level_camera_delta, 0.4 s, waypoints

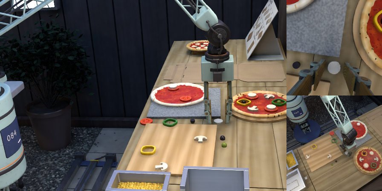R 233 755 1533, 0 100 0, 99 0 -15, 52. Camera 780, -3 39 92, 100 8 0

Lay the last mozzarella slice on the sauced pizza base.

R500501500500500500480
